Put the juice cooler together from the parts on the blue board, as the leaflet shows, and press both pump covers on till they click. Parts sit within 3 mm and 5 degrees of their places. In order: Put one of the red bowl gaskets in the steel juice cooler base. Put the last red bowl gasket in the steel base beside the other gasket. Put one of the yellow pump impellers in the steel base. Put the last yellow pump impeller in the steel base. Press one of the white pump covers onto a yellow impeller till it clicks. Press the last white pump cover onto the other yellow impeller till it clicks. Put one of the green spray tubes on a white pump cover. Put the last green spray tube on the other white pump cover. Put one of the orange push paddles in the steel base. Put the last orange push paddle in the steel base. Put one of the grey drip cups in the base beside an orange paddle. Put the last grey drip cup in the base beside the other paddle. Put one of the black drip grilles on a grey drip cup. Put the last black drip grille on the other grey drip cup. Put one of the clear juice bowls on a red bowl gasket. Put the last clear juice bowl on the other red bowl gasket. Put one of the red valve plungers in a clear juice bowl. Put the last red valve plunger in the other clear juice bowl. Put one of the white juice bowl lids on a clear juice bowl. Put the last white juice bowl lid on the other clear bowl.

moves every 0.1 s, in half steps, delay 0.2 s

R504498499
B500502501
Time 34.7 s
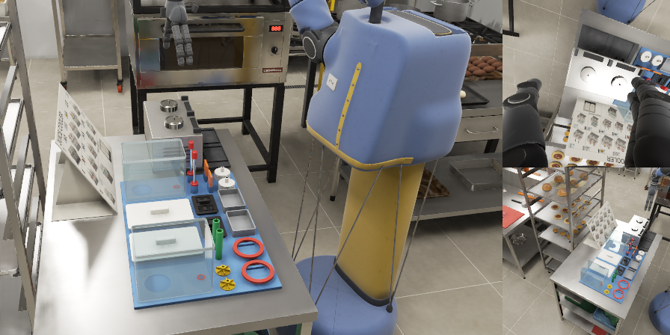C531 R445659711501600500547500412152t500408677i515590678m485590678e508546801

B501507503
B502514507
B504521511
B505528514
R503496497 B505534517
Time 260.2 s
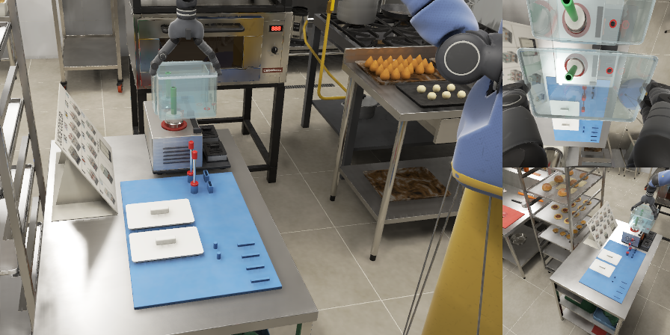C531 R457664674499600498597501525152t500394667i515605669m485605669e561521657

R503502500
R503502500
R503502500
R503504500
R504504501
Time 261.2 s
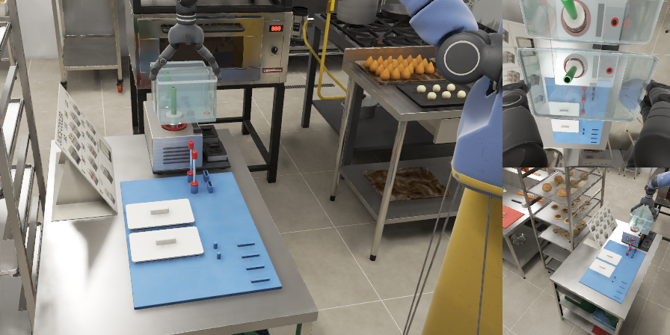C531 R457668674499600498597501525152t500394667i515605669m485605669e560523658

R504504499
R504502501
R504500501
R503500500
R503500500
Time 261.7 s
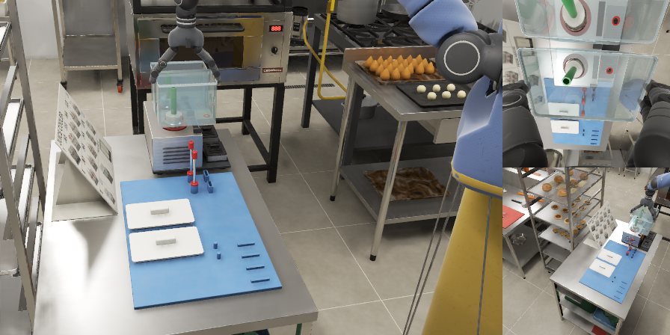C531 R457670674500600498597501525152t500394667i515605669m485605669e559524658

R503500500
R503502500
R504502499
R504502501
R504502501
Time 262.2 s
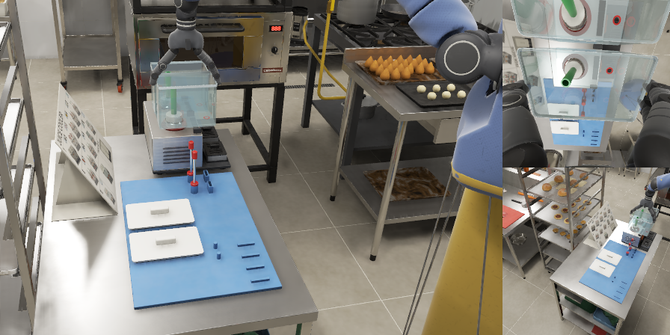C531 R457672673500600498597501525152t500394667i515605669m485605669e558525658

R503502500
R503502500
R503502500
R504500499
R504494501
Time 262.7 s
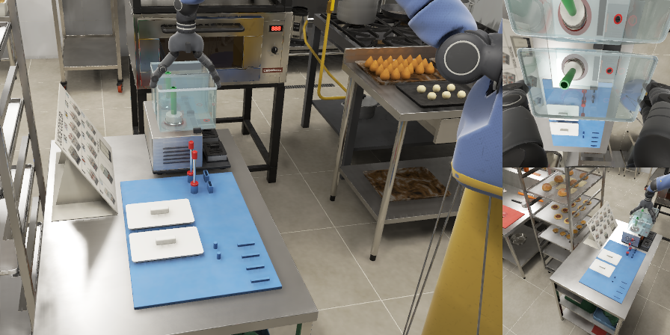C531 R457675674499600498597501525152t500394667i515605669m485605669e558526659

R503494500
hold
hold
hold
hold
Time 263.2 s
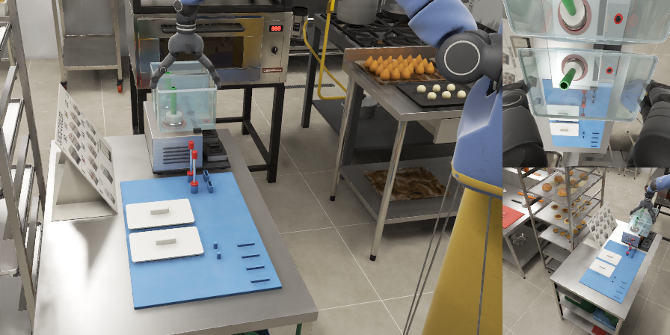C531 R457675674499600498597501525152t500394667i515605668m485605668e558526659

R504496501t500520509i500484507m500486506
Rt500509504i500493503m500494503
R504496499t500499500i500501500m500501500
Rt500498499i500502499m500502499
Rt500497498i500503498m500502498
Rt500497497i500503497m500503497
Rt500491491i500511493m500511493
hold
Rt500494495
Rt500497498
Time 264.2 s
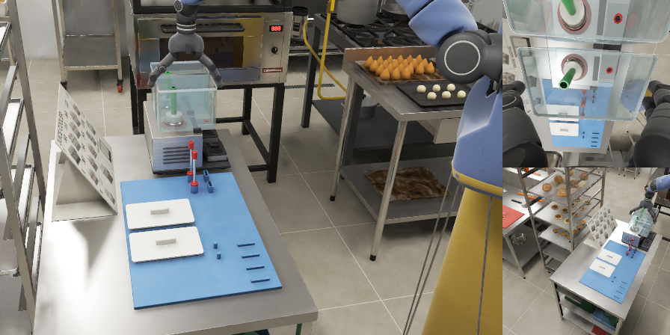C531 R457675673499600498597501525152t500384659i515616662m485616662e558526659

Ri500501499m500501499
R503482500
R503460500
R504450499500508500500
R506456494503518500500t500501501i500498501m500498501
R507466490504526499500t500502502
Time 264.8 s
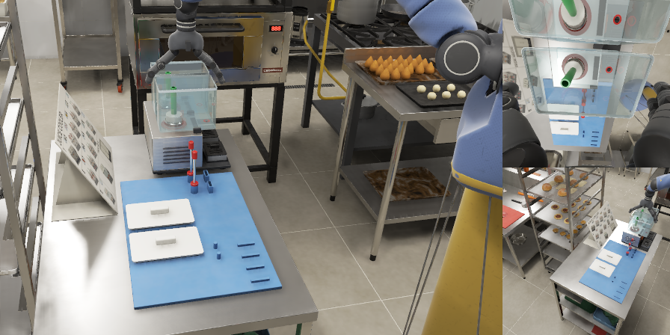C531 R457670673499600498597501524152t500381657i515618660m485618660e560523658

R507470487506534497500t500501501
R506472483506538497500t500508508i500491506m500491506
R507472479506538497500t500512510i500487509m500487509
R510472476503536497500t500514511
R511474475503536497500t500515510i500489508m500489508
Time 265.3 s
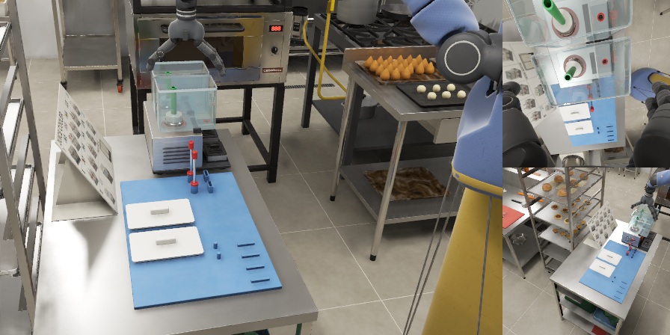C531 R458661670501600503600499495152t500386662i515612664m485611665e562520656

R513476473506538497500t500513508i500487508m500488508
R512478469506538497500t500512506i500487507m500487507
R512480466506538497500t500509504i500487505m500486505
R510482465506538497500t500507501i500489502m500487502
R512486463504536496500i500488501m500488501
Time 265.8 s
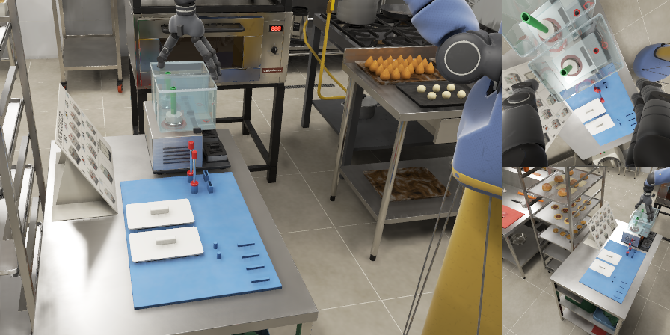C531 R460656663504600506592498460152t500408676i515593677m485592677e562518655

R512490463504536496500t500504500i500488500m500489500
R512492463506538497500t500508500i500488500m500489500
R512494463506538497500t500510500i500489500m500489500
R510498465504538496500t500510500i500489500m500489500
R509500466504536496500t500509500i500488500m500489500
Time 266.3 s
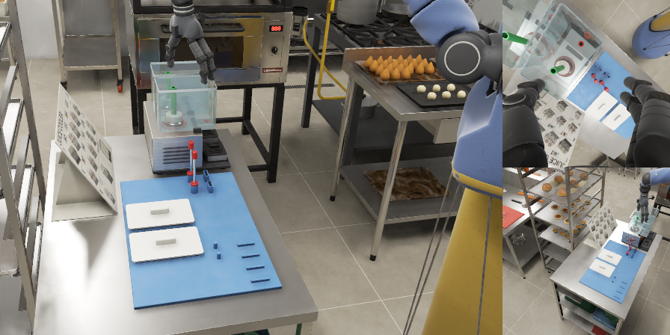C531 R462653652509599509572499430132t500419677i515573678m485572678e560520653

R509502469504538499500t500508500i500488500m500489500
R507502470504538499500t500508500i500488500m500489500
R507504476504534496500t500509500i500488500m500489500
R504504482504532496500t500510500i500488500m500489500
R504506484504528499500t500510500i500488500m500488500
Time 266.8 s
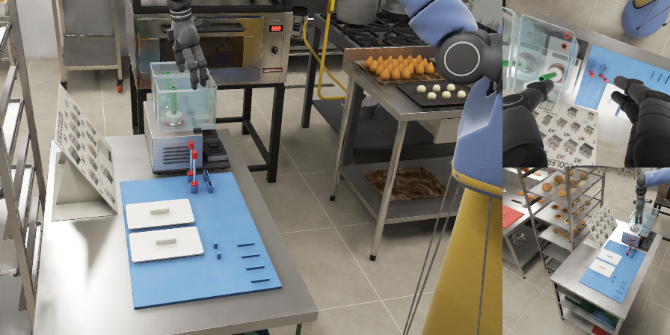C531 R464654644515599509543502410100t500433677i515554678m485555678e555524653

R503508489503524500500t500510500i500488500m500488500
R504510493501524499500t500510500i500488500m500488500
R504514493503528497500t500509500i500488500m500488500
R501524493504530499500t500511500i500488500m500487500
R500538492506534497500t500512500i500495500m500494500
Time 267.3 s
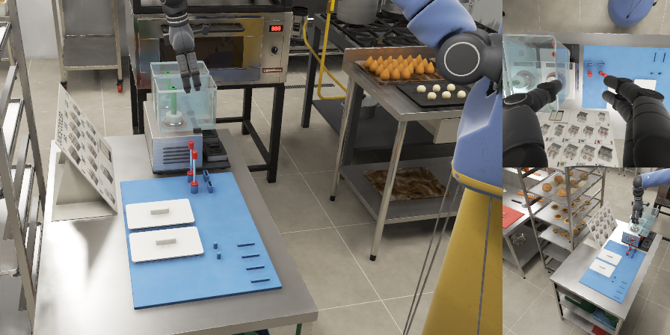C531 R464657640519598508518504402066t500448677i515536678m485537678e551530654

R500556494506538497500t500512500i500495500m500494500
R500574497504538499500t500513500
R503590500504528499500i500499500m500499500
R504602501503516500500t500507498i500494498m500493498
R503602500t500505500i500499500m500499500
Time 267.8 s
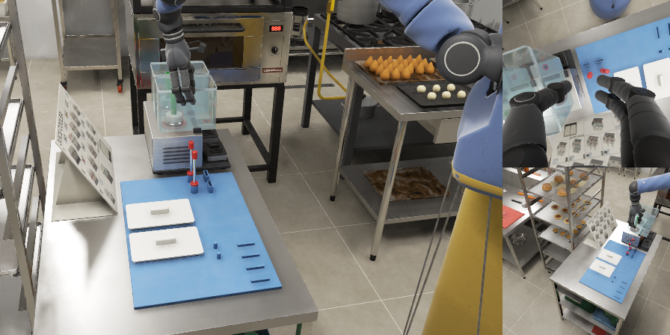C531 R463673639523597505485509402037t500467677i515526678m485526678e543545658

R504596499t500507498i500495499m500495499
R503576500t500500501i500502501m500502501
R503552500t500500501m500502500
R504526499t500499501
R506506500
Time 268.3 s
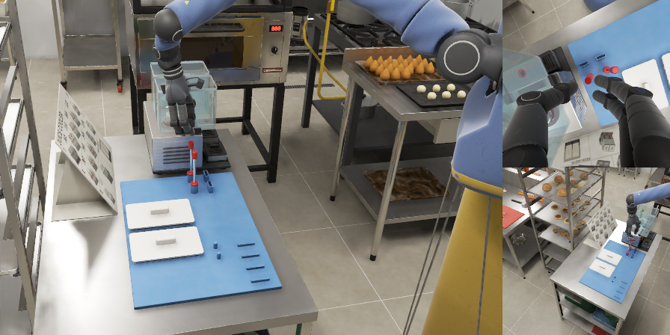C531 R463698639524597505481510402028t500474676i515524678m485523678e537559661

hold
hold
R501514504t500502500i500498500m500499500
R500530506t500502499
R501534504t500505498i500496499m500497499
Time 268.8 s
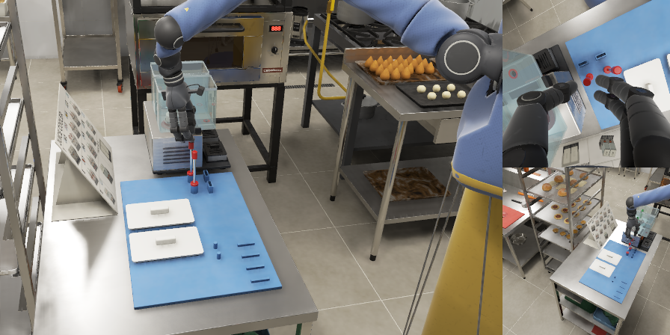C531 R463701638523597505481510402030t500473677i515525678m485525678e537561661

R503524503t500501500i500499500m500501500
R504512501t500503499i500497499m500498499
Rt500506498i500495498m500495499
Rt500499500i500500501m500501500
Rt500501500i500499500m500500501
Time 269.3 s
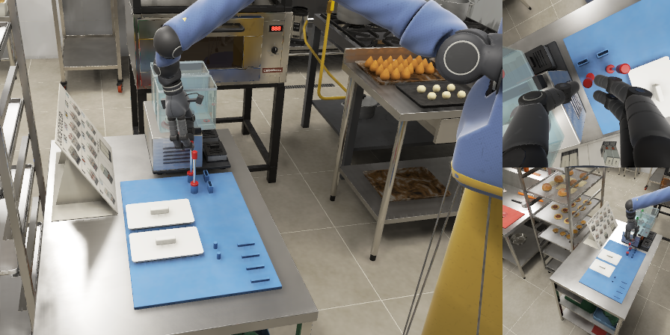C531 R462708639524597505481510402023t500478676i515522677m485523677e535564661

Rt500499502i500499501m500499501
Rt500502502i500496501m500497501
Rt500502501i500496500m500496500
Rt500505500i500495500m500495500
Rt500505500i500494500m500495500
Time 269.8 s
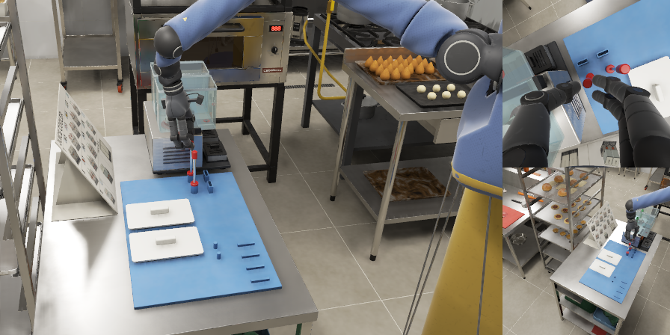C531 R462708639524597505481510402018t500479677i515519678m485521678e535564661

Rt500505500m500495500
Rt500499500i500500499m500495500
Rm500495500
Ri500500499m500495500
Rm500495500
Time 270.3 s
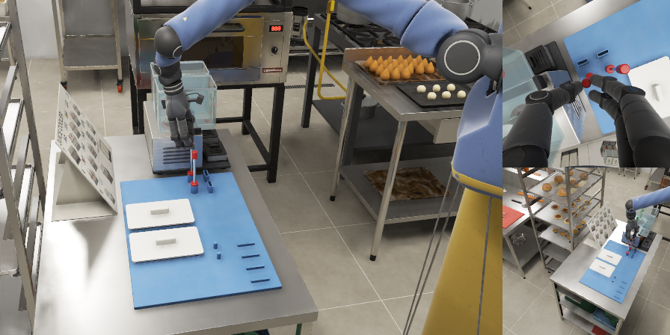C531 R462708639524597505481510402010t500482677i515516679m485514678e535564661

Rt500502500m500499500
Rt500505498i500497499m500498499
R504492499t500509497i500494498m500496498
R504476499t500510496i500492497m500495497e494496489
R504456501t500508497i500491497
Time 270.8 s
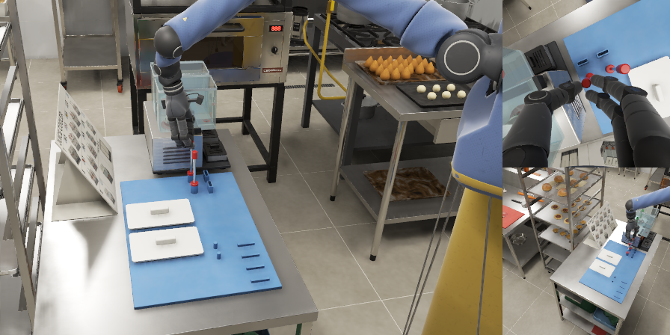C531 R462708639524597505481510402007t500484676i515517678m485509678e535564661

R504436501i500490497m500497499
R503420500
R503406500
R503396497i500489496
R503388494
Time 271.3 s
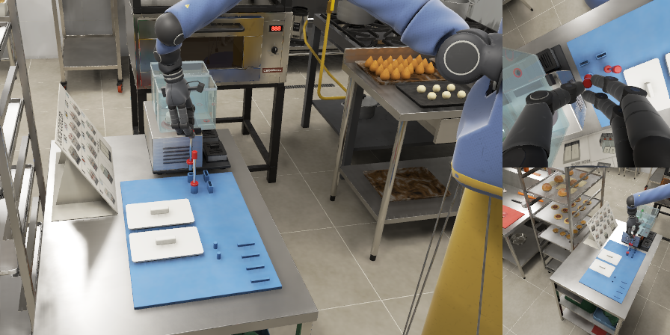C531 R462693639523597505481510402002t500486676i515517679m485503675e540553660

R501388496499502499500e512448469
R501388499e512430446
R503388500e512430441
R503386500
R501388507
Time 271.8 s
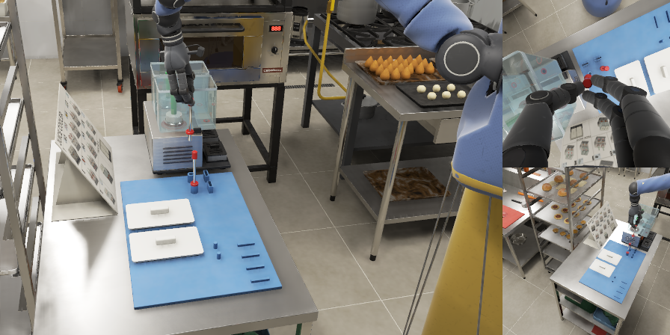C531 R462664638523597505480509402001t500486676i515516679m485503675e548533652

R500392520e509448438
R500394531e509442424
R498400547
R500414565
R498436586
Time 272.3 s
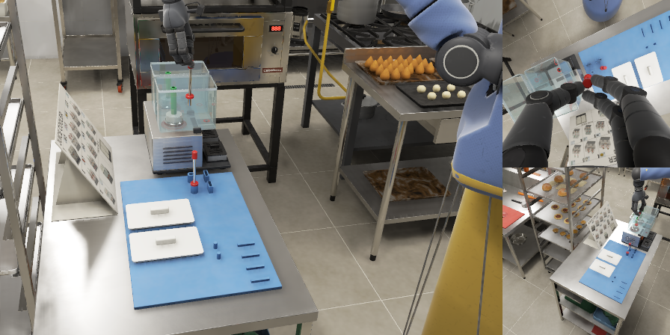C531 R461635643523597504480509402001t500486676i515516679m485503675e554516639

R495456600501502499500
R496474607501502499500
R496486607
R499496607t500506498i500488495
R501504609
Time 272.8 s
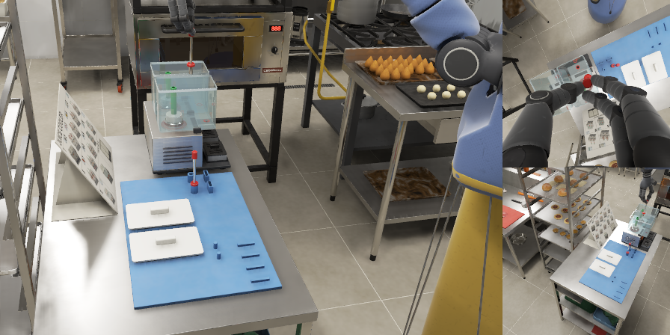C531 R460622668524597503479509403001t500486676i515516679m485503675e552517635

R501508609
R501514606
R501522603500502500500
R504532598
R505544574
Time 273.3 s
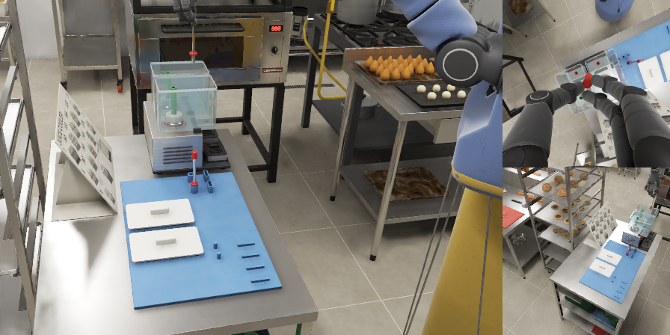C531 R459625697524597503479508403002t500486676i515516678m485503675e545528640

R508556545
R511568520
R514578506
R514584500
R513586502
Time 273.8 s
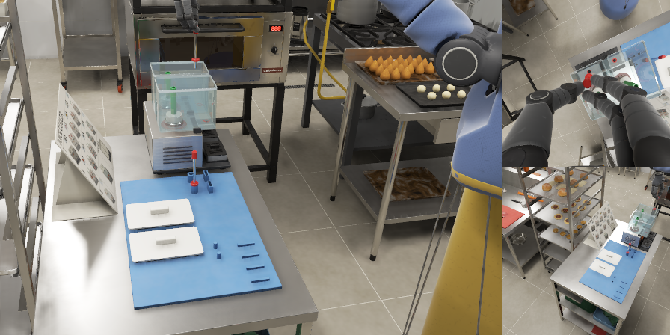C531 R460641711525597502478508403002t500486676i515516678m485503675e544537651

R511586500
R511578500
R511562500
R508540500501500501500
R507518499
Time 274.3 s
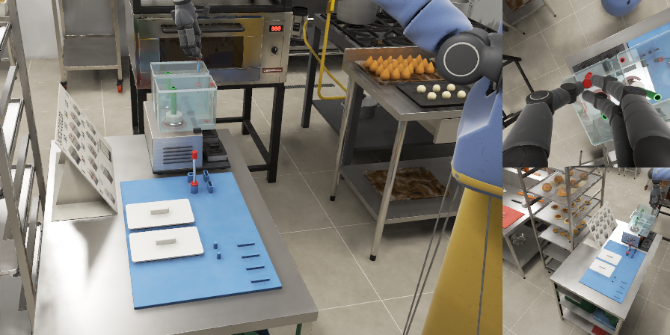C531 R462664712525597503478508403002t500486676i515516678m485503675e545546661

hold
hold
hold
R503498497
R501500496
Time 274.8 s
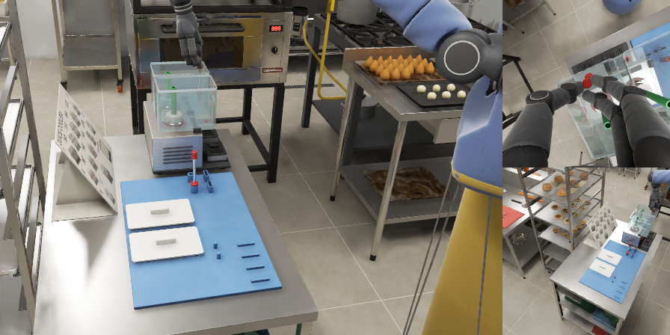C531 R463668712524597503478509403002t500486676i515516678m485503675e545547663

R503502494500500497500
R504504496
R503506497
R504504499
R506504500
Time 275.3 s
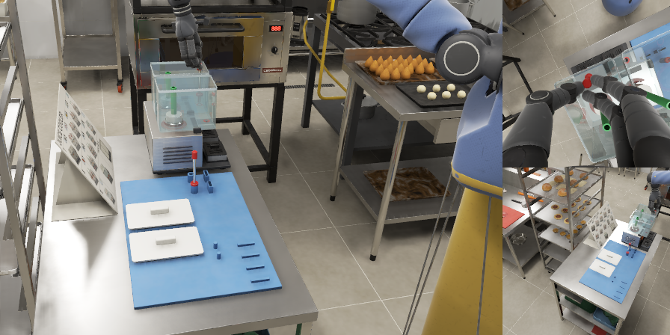C531 R463669711526597503478509403002t500486676i515516678m485503675e544548662

R506502500
R503502500
R503502500
R504502499
R504504499
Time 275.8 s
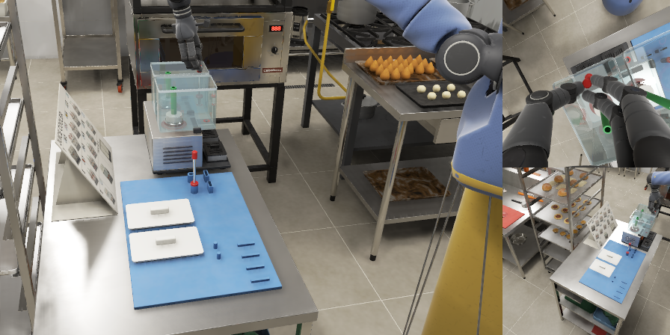C531 R463671711526597503478509403002t500486676i515516678m485503675e544549662

R504506499
R504506499
R504508499
R504508499
R503506500
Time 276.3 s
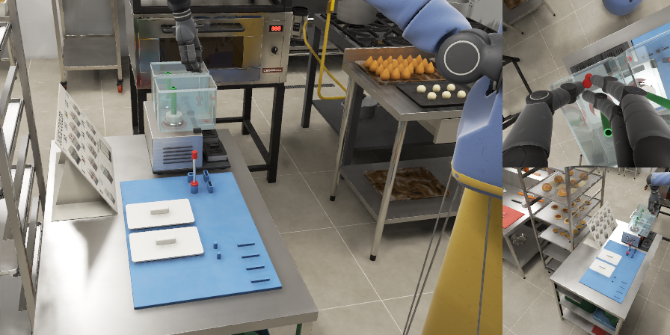C531 R463673711526597503478509403002t500486676i515516678m485503675e544550663

R503506500
R504508499
R504508499
R503506500t500506498i500487495
R503504500
